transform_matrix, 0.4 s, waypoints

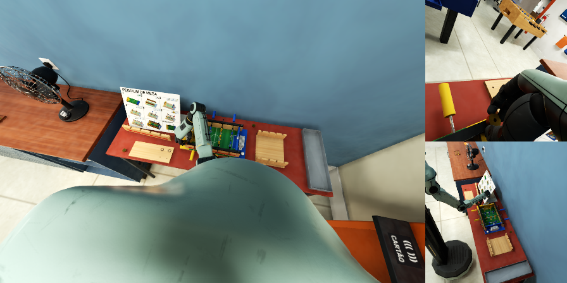R 448 344 109, 1 1 -100, -76 65 0, 16, tips 19 39 148, 31 74 149, 7 75 149, -13 52 68. Base. Head 20 62. Camera 91 23 945, 44 16 -88, 34 -94 0
matrix: -0.649 -0.760 0.006 0.448 -0.760 0.650 0.006 0.344 -0.008 -0.001 -1.000 0.109; gripper: 0.016; thumb: 0.019 0.039 0.148; index: 0.031 0.074 0.149; middle: 0.007 0.075 0.149; ring: -0.013 0.052 0.068
base: 0.000 0.000 0.000
head: 0.350 1.083

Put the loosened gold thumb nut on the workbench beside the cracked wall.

matrix: -0.593 -0.805 0.003 0.448 -0.805 0.593 -0.004 0.344 0.001 -0.004 -1.000 0.116; gripper: 0.002; thumb: 0.021 0.050 0.144; index: 0.030 0.068 0.147; middle: 0.008 0.070 0.147
